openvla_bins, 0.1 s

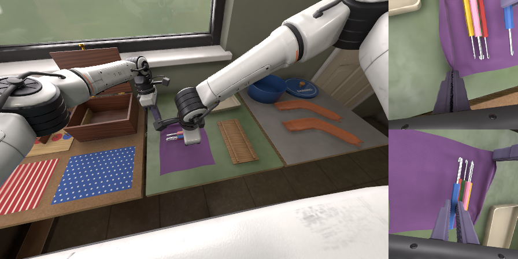R -23 23 536, -6 30 95, -18 -94 29, 12. L -162 -26 618, 14 75 65, 15 64 -76, 2. Base. Head -10 52. Camera 496, 0 -62 -79

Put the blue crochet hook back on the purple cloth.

127 125 134 132 127 128 16 128 128 128 128 128 128 0 128 128 128 128 128
